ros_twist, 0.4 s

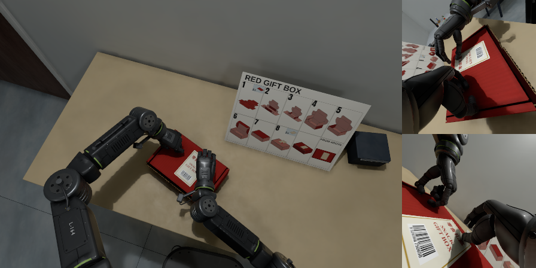R 516 102 99, 63 10 -77, 76 13 64, 17, tips 8 24 105, 18 53 105, 3 53 105, -10 54 102, -23 55 92. L 532 220 74, 1 8 -100, 10 99 8, 10, tips 14 -23 91, 14 -56 91, 5 -36 62, -9 -34 56, -18 -33 50. Base. Camera 220 43 1027, 38 8 -92, 21 -98 0

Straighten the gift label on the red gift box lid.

right_twist: {linear: {x: 0.008, y: 0.012, z: -0.003}, angular: {x: 0.00, y: 0.00, z: 0.00}}
right_gripper: {position: 0.022}
right_thumb: {thumb_x: 0.011, thumb_y: 0.003, thumb_z: -0.002}
right_index: {index_x: 0.000, index_y: 0.000, index_z: 0.000}
right_middle: {middle_x: 0.000, middle_y: 0.000, middle_z: 0.000}
right_ring: {ring_x: 0.000, ring_y: 0.000, ring_z: 0.000}
right_little: {little_x: 0.000, little_y: 0.000, little_z: 0.000}
left_twist: {linear: {x: 0.000, y: 0.000, z: 0.000}, angular: {x: 0.00, y: 0.00, z: 0.00}}
left_gripper: {position: 0.016}
left_thumb: {thumb_x: 0.000, thumb_y: 0.000, thumb_z: 0.000}
left_index: {index_x: 0.000, index_y: 0.000, index_z: 0.000}
left_middle: {middle_x: 0.000, middle_y: 0.000, middle_z: 0.000}
left_ring: {ring_x: 0.000, ring_y: 0.000, ring_z: 0.000}
left_little: {little_x: 0.000, little_y: 0.000, little_z: 0.000}
cmd_vel: {linear: {x: 0.000, y: 0.000}, angular: {z: 0.000}}
